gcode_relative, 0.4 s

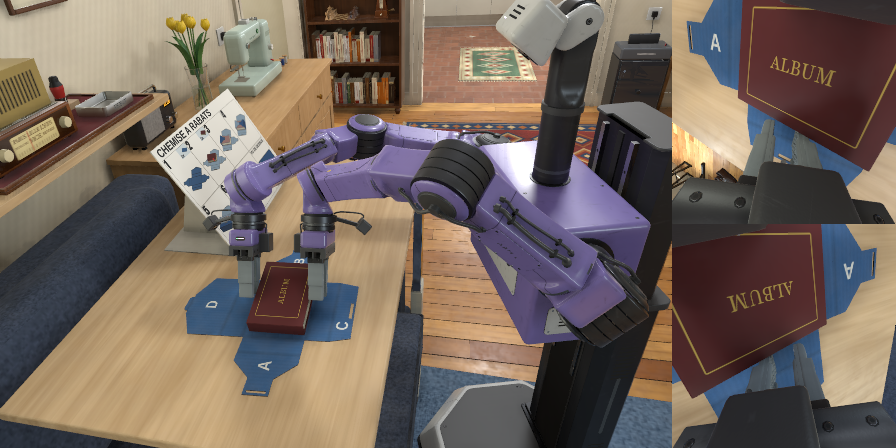R 623 -11 47, 10 46 -88, 19 86 47, 22. L 486 18 47, 11 45 -89, -21 -86 -46, 22. Base. Camera 457 771 685, -2 -84 -54, -100 7 -7

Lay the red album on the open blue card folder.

T1 G91 G1 X1.5 Y-0.7 Z-2.8 A0.0 B0.1 C0.2 S22.2
T2 G91 G1 X1.1 Y-0.9 Z-3.6 A0.0 B0.0 C0.0 S22.0
